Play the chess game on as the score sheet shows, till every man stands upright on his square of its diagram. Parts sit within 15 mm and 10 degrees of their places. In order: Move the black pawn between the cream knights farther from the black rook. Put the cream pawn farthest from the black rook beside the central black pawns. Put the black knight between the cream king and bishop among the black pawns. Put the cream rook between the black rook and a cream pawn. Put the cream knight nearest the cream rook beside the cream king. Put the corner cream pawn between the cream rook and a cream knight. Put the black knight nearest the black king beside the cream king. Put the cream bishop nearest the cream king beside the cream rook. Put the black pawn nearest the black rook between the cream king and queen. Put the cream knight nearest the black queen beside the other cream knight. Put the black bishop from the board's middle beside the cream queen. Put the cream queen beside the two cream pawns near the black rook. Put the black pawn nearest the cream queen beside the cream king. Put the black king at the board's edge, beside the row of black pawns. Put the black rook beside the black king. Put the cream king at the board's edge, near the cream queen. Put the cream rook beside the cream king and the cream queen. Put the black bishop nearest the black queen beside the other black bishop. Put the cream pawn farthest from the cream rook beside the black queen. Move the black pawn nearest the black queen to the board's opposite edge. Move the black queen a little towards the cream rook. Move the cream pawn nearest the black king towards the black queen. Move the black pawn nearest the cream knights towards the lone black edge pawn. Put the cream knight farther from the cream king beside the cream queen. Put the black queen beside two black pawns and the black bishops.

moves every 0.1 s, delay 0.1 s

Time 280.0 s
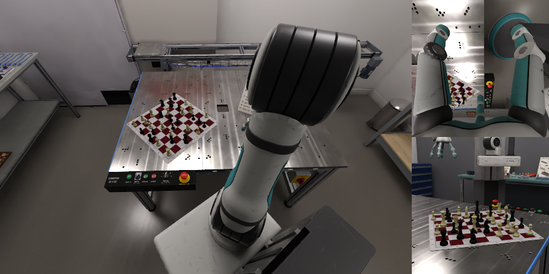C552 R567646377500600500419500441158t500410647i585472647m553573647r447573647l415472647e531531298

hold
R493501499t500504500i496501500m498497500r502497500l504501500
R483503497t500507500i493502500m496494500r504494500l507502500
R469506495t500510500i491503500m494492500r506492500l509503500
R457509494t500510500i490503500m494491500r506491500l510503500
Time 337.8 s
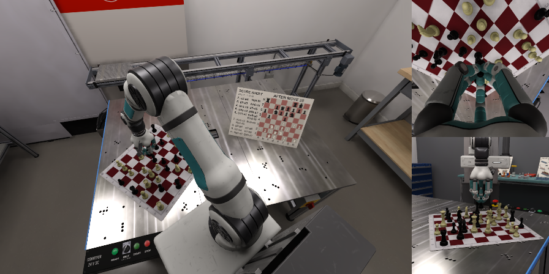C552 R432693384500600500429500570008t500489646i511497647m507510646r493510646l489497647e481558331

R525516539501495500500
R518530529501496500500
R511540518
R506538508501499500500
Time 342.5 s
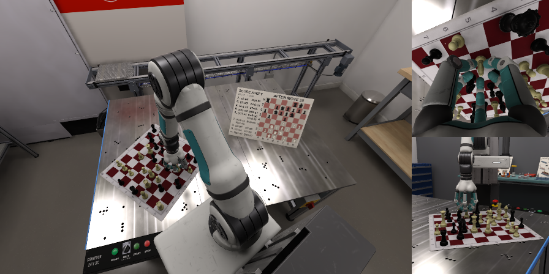C552 R465713368500600500403500525027t500479647i520494647m513518646r487517647l480493647e489557334

Rt500505500i494502499m497496500r504495499l506502499
Rt500505500i494502500m497496500l505502500
Rt500500499i499500500m497496500r501500500l504502500
Rt500499499m497496500r500500499l505502500
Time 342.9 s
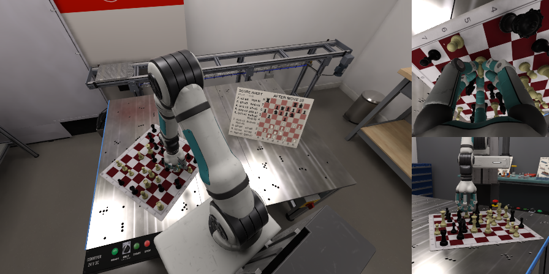C552 R465713368500600500403500525020t500482647i517495648m510514647r489515647l485495647e488557335

Rm497496500l505502500
R501498500m497496500l505501500
R500489500m497496500l505502500
R498478500t500502499i495501498m498497498r502498499l504501498
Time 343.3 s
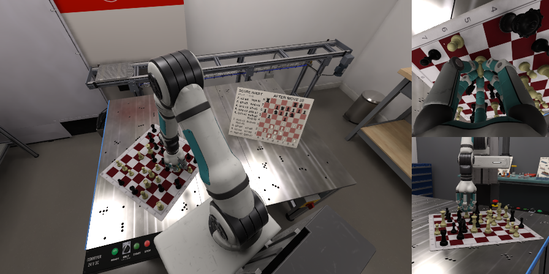C552 R465711368500600500403500525019t500481646i518495648m508511648r489515646l489496648e489555333

R491467500t500506498i489503495m495493495r505493496l509503494
R483461501500499500500t500510495i484505491m491489490r509489492l514505489
R474462502t500510495i484505490m490488490r509488492l516505489
R467467503m491488491l515505490
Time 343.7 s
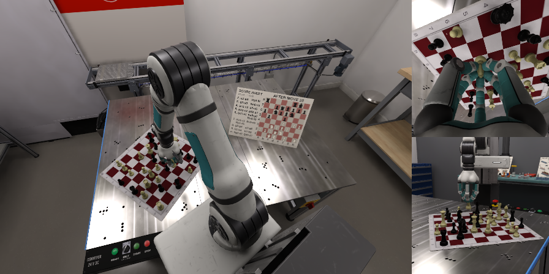C552 R457696369500600501403500524013t500483645i516497646m508509646r491512645l490496646e492548325

R460474503499499500500i484502491r507491494l514506491
R456481504500498501500i484499492m492490492r506494496l513508491
R454490504
R453496503500499500500t500506497i485498493m493492494r505496497l510507493
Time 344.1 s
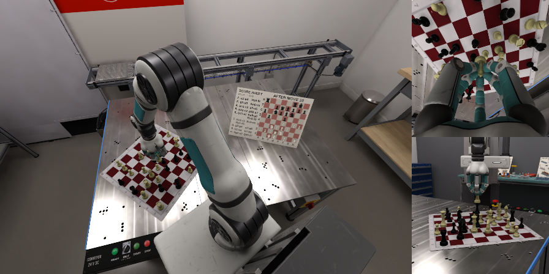C552 R438687371500600501403500522011t500484645i516498646m507509645r491511644l491496646e486549322

R453502503499498500500i485497493
R454508504l510507493
R459518504500499501500t500507496i483497492m493490493r506494496l512508492
R465527503t500508495i482497491m492490492r507493495
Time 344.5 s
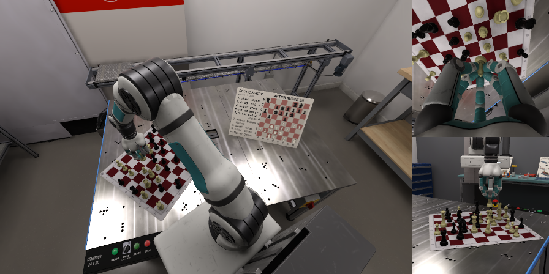C552 R418692372501600500402501520012t500484645i516498646m507509646r491511644l491496646e474559325

R475536502
R486540501r507494495l512509492
R495535500
R500526500
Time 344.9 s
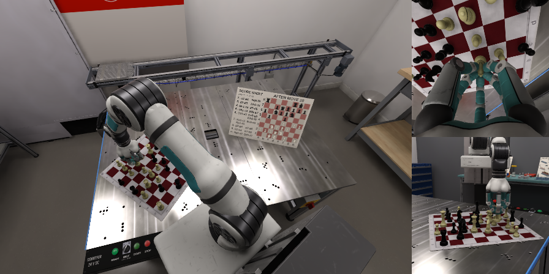C552 R410708373501600500402501520011t500484645i516498646m507509645r492511644l491496646e466572329

R502513500t500508496i482496491m492490493
hold
Ri481495490l512509491
hold
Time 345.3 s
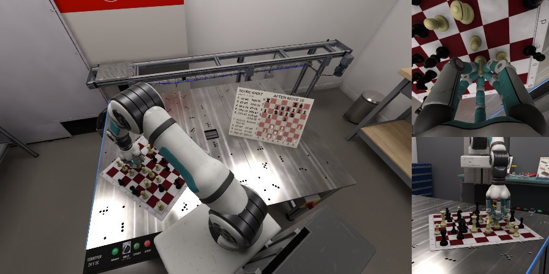C552 R410711373500600500402500520012t500484645i516497646m507509646r492511644l491496646e465574330

R501500499t500506497i487501494m494493495r505495497l509507494
R501502499500499500500t500502499i495499498m498498498r502498499l503502498
R501504500t500499500i501500500m500501500r499500500l499500500
Rr500501500
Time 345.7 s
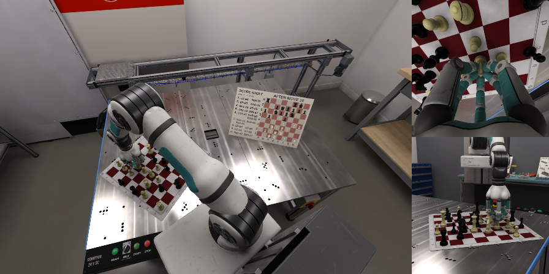C552 R409713373500600500402500519013t500483645i517498647m508509646r491512645l490496646e464575330

Rt500499500m500501500r499501500l499500500
Rt500499500i500499500m501501500l499500500
Rt500497500i502498500m502502500r498503500l497499500
Rt500492501i507495500m505507500r496506501l491497500
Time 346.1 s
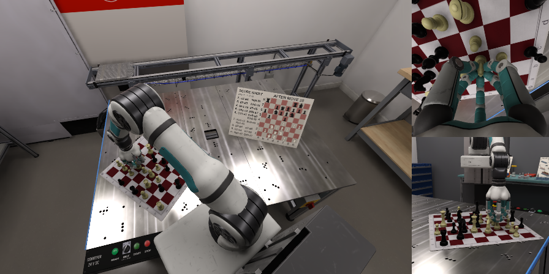C552 R410713373500600500402500519016t500481645i518498647m509511646r490513645l489495646e464575330

Rt500490500i508494499m506509500r495507501l488497500
Rt500493501i505496500
Rt500498500r498503501
R501497500t500502501m501503501
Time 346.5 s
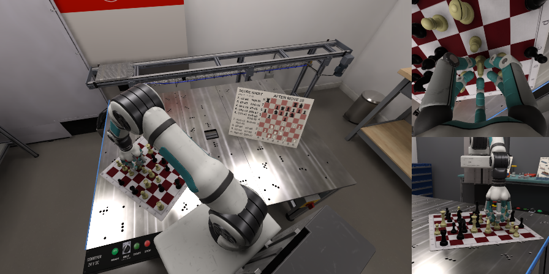C552 R410713373500600500402500519034t500472646i525492646m514519646r486519646l478493646e464575330

R502488500i499500500
R504477501t500501500m499500500l501501500
R513468506500498500500t500503500i497501500m499498500r501498500l502501500
R523466511500495500500t500503499i497501499m498497499r502498499l503501499
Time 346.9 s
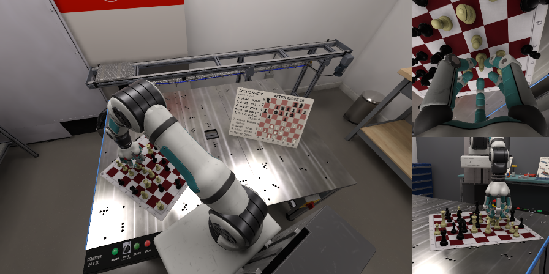C552 R412704374500600500402500518033t500475646i524492646m514520647r486520646l478493646e468569329

R534477517500493500500t500506498i493502497m495493497r505494497l507502497
R540491520500492500500t500502500i499500500m500499500r501499500l501500500
R536499518500492500500t500502500i497501499m498497499r502497499l503501499
R527501513500494500500t500498502i503499502m502503502r498502502l497499502
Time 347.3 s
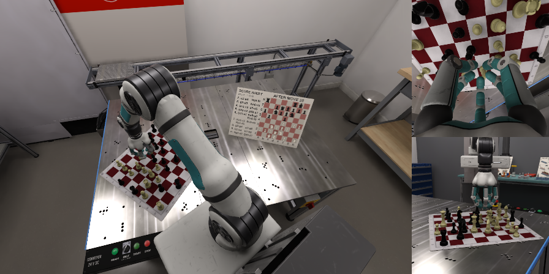C552 R427699382500600500400500507025t500479646i520493645m512516645r488517645l481494645e477562331

R514500507t500499501i501500501
hold
R501499499
hold
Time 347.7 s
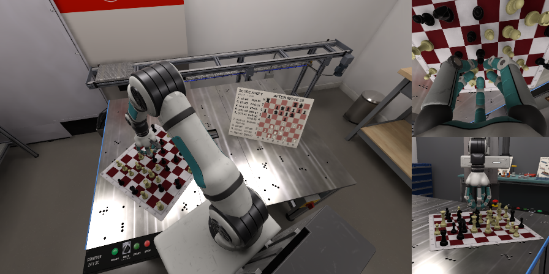C552 R430699384500600500400500504028t500477647i521493646m513518647r487518647l479493647e478562332

R502501500
R501511500
R501522500
R501526500
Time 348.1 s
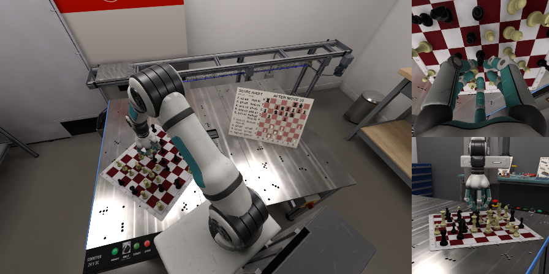C552 R430704384500600500400500504028t500477647i521493646m513518647r487518647l479493647e476565334

R501523500t500502500i499500500m499498500r501499500l502501500
R501516500t500506500i496501500m497495500r503496500l505502500
R501510499
R502504499t500506500i496501500m496495500r503496500l505502500
